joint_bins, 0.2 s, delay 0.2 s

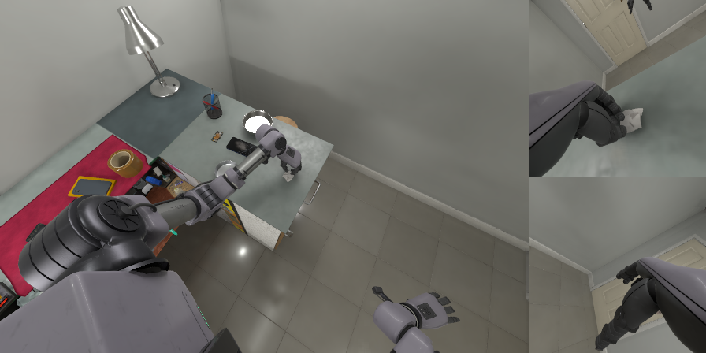R joints 0 15 100 150 50 -154, 535 -364 217, 26 -48 -84, 89 -21 40, 96, tips 15 -12 123, 26 105 124, 5 106 125, -16 106 122, -40 102 103. L joints 18 16 86 47 -82 -56, 537 288 215, 3 -1 -100, -55 83 -2, 8, tips 15 -37 124, 22 -60 125, 5 -59 125, -11 -40 66, -27 -38 59. Torso joints 575. Base. Camera 199 48 967, 28 34 -90, 78 -63 0

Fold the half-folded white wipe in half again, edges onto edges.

128 128 128 128 128 128 255 128 128 128 128 128 128 128 128 128 128 128 128 128 128 128 127 133 128 133 129 127 0 129 124 126 128 130 127 128 129 127 128 128 127 128 128 128 128 128 128 128
